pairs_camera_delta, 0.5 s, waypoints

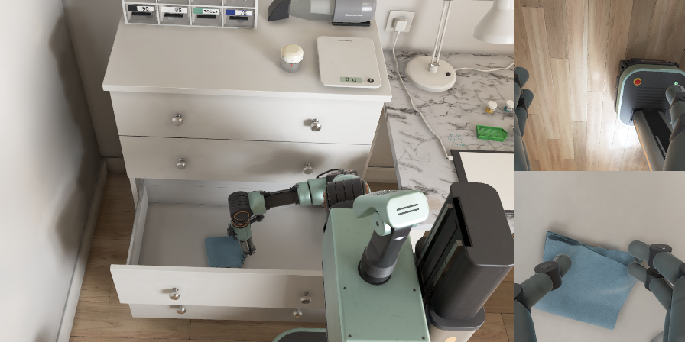R -54 248 1902, -2 60 80, 53 68 -51, 54, tips 0 -36 145, 12 35 146, -12 35 146. L -127 561 1026, -4 64 77, 1 -77 64, 126, tips 0 75 145, 12 -74 147, -12 -74 147. Camera 2006, 4 -64 -77

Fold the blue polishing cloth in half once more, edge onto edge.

R: position x=+2 y=+12 z=+16 rotation rx=+0.1 ry=-1.5 rz=-2.0 grip=+1 thumb thumb_x=+0 thumb_y=-1 thumb_z=+0 index index_x=+0 index_y=+0 index_z=+0 middle middle_x=+0 middle_y=+0 middle_z=+0 | L: position x=+0 y=+0 z=+0 rotation rx=+0.0 ry=-0.1 rz=+0.0
